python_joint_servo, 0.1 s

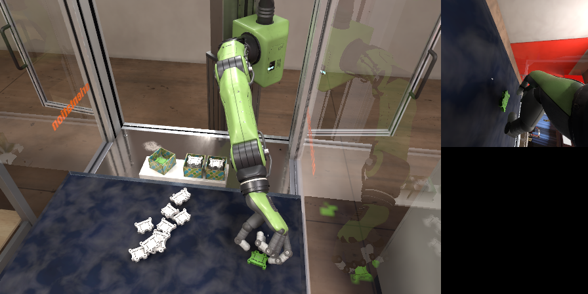R joints -63 142 39 15 99, 710 -618 117, 28 -72 -64, 94 35 2, 28, tips 16 17 107, 16 77 107, 6 44 74, -10 40 66. Torso joints 514. Camera 947 -898 758, -59 45 -67, 60 80 0
arm.servo_j([-1.095, 2.482, 0.682, 0.256, 1.720])
arm.gripper.move(0.028)
arm.move_thumb(0.016, 0.017, 0.107)
arm.move_index(0.016, 0.077, 0.107)
arm.move_middle(0.006, 0.044, 0.074)
arm.move_ring(-0.010, 0.040, 0.066)
torso.move(0.514)

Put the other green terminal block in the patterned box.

arm.servo_j([-1.096, 2.484, 0.696, 0.240, 1.722])
arm.move_middle(0.005, 0.044, 0.074)
arm.move_ring(-0.010, 0.040, 0.067)
